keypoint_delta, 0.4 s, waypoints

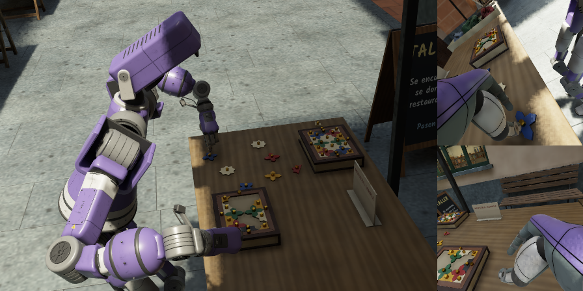R -58 923 1070, -2 70 71, 100 0 2, 15, tips 15 26 124, 15 68 125, 6 44 74, -10 40 66. L -133 1082 1808, 0 100 0, -25 0 97, 12, tips 15 -28 124, 15 -66 125, 7 -43 74, -10 -41 66. Base. Camera 1135, -4 51 86, 100 9 0

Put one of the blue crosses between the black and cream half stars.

R500500500504500500495500500t500500500i500500500m500500500r500500500 L500532500499499506501500498t500500500i500500500m500500500r500500500 B500500500
